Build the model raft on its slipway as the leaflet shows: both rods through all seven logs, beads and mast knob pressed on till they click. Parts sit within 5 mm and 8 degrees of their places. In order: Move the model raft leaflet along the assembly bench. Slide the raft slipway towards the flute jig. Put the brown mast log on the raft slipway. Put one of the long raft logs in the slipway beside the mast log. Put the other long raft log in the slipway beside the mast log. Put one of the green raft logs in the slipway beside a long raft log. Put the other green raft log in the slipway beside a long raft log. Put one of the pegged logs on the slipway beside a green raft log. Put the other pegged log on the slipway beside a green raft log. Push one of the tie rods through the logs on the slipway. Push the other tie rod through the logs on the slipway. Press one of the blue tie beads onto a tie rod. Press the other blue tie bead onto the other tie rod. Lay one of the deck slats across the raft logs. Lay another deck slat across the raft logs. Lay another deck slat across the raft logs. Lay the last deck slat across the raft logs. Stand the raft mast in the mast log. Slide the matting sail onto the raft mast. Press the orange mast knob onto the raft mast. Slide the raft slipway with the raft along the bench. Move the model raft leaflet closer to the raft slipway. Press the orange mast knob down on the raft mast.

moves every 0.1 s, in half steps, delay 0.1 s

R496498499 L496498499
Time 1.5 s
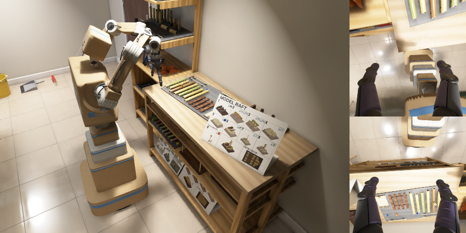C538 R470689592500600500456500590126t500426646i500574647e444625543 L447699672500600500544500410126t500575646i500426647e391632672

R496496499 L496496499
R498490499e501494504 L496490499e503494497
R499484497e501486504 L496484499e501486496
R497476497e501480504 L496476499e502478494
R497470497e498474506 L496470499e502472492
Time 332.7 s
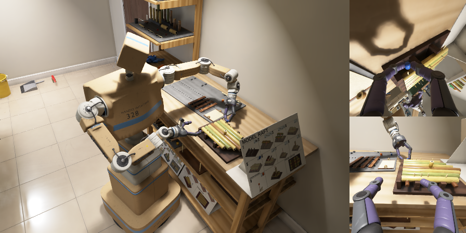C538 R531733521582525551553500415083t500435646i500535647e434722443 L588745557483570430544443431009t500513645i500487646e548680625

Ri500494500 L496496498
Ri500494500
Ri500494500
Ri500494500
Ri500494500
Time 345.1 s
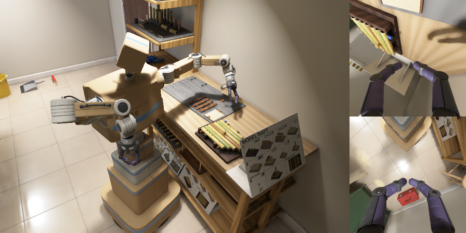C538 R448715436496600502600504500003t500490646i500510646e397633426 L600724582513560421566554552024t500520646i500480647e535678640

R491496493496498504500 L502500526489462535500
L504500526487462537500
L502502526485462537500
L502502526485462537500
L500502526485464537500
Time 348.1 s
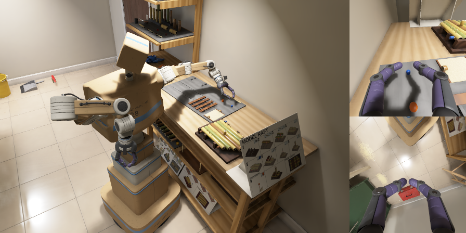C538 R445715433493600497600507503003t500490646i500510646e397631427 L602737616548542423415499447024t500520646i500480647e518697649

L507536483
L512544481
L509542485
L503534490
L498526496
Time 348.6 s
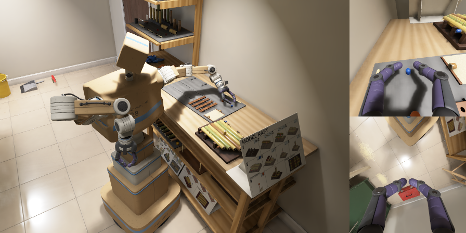C538 R445715433493600497600507503003t500490646i500510646e397631427 L605746612548542423415500447024t500520646i500480647e520701646

L498524500
L498520500
L498510500
hold
hold
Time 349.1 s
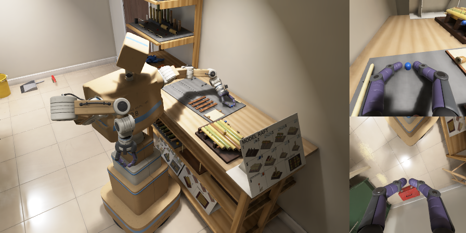C538 R445715433493600497600507503003t500490646i500510646e397631427 L605753611548542423415500447024t500520646i500480647e521703645

hold
Lt500494500i500505500
hold
Lt500494500i500505500
Lt500494500i500505500
Lt500494500i500505500
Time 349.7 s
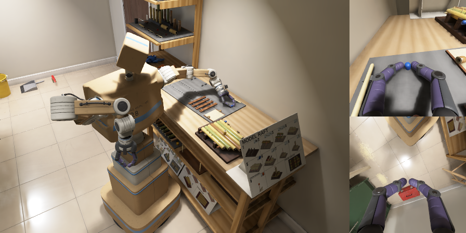C538 R445715433493600497600507503003t500490646i500510646e397631427 L605753611548542423415500447014t500515646i500484647e521703645

Lt500499499i500502499
Lt500495497i500509496
Lt500491495i500517492
Lt500487494i500520491
hold
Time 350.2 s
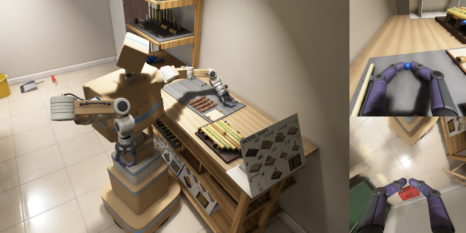C538 R445715433493600497600507503003t500490646i500510646e397631427 L605753611548542423415500447009t500512646i500487646e521703645

Li500517492
hold
hold
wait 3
L496490500
L496480500
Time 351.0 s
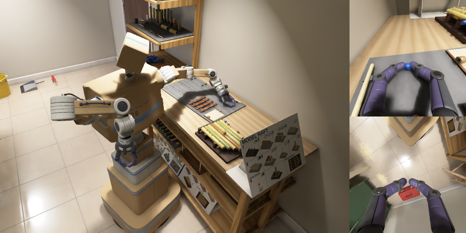C538 R445715433493600497600507503003t500490646i500510646e397631427 L605752611548542423415500447007t500512645i500488646e521703645

L496468500
L498454500
L498438500
L498422498
L496424498
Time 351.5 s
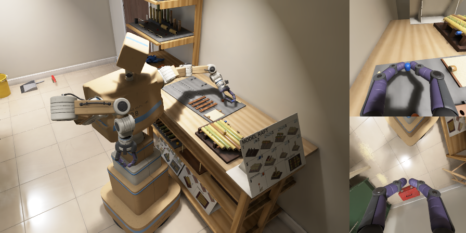C538 R445715434493600497600507503003t500490646i500510646e397631427 L605739612548542423415500447007t500512645i500488646e519699648

L496436498
L498458500
L498478500
hold
hold
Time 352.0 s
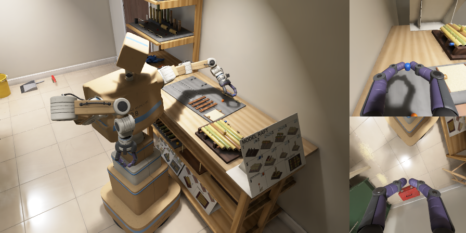C538 R445715433493600497600507503003t500490646i500510646e397631427 L605730611548542423415500447007t500512645i500488646e519697649

hold
L493494511509504491500
L486490525520510481500
L481486539530516472500
L478482546537522465500e483456515
L476478548543526461500
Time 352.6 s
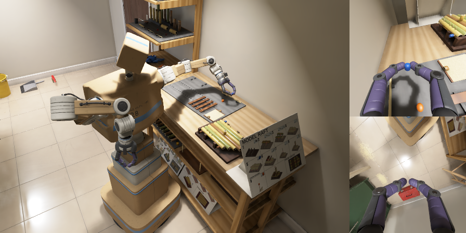C538 R445715434493600497600507503003t500490646i500510646e397631427 L603729616549546426413517454007t500512645i500488646e517693650

L476476544543526461500
L479472540543528463500
L481468535543532463500
L484466529543534465500
L486466525541534467500
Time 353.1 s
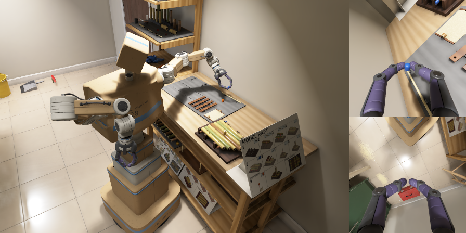C538 R445715434493600497600507503003t500490646i500510646e397631427 L598723629548557433420559492007t500512645i500488646e512681654

L488466519541536467500
L489464513541538467500
L491464509541540469500
L494466504538542471500
L494466498538542473500
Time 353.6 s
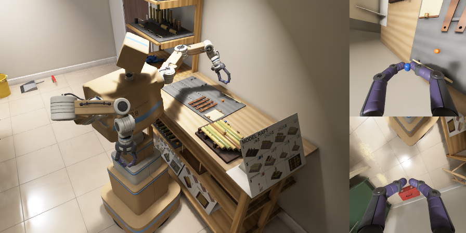C538 R445715434493600497600507503003t500490646i500510646e397631427 L595715634546566441447574542006t500511645i500488645e511668654

L494468494536544473500
L497468490536548473500
L499472484534548475500
L500476478532548476500
L500478476532550478500
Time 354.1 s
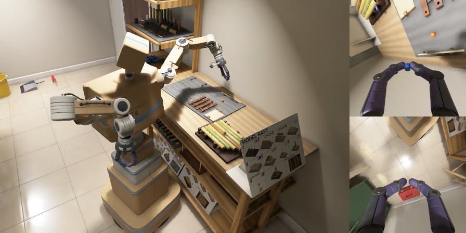C538 R445715434493600497600507503003t500490646i500510646e397631427 L595707632539575447492561579006t500511645i500488645e512655650

L500480472530552478500
L501484468528552480500
L499488466527554482500
L499492462525558482500
L499496458523558484500
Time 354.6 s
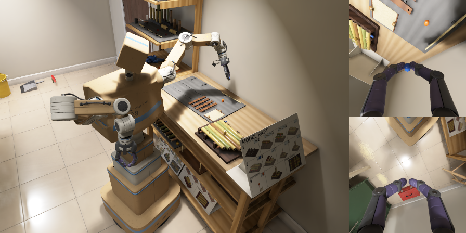C538 R445715434493600497600507503003t500490646i500510646e397631427 L595704624529583452542534584006t500511645i500488645e517644643

L499500458521558486500
L495506456519558485500
L494510451517560487500
L494512451515562489500
L492516451513560491500
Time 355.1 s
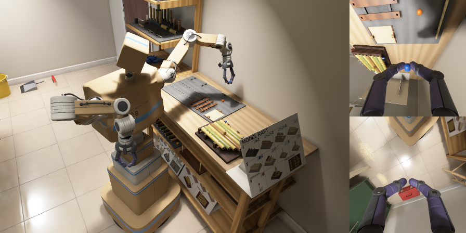C538 R445715433493600497600507503003t500490646i500510646e397631427 L595706611513589457587510548006t500511645i500488645e525636631

L490522449511562491500
L486526449507564492500
L482530448504564494500t500493497i500511495
L480534450502564496500
L501488514498484500500t500501503i500498504
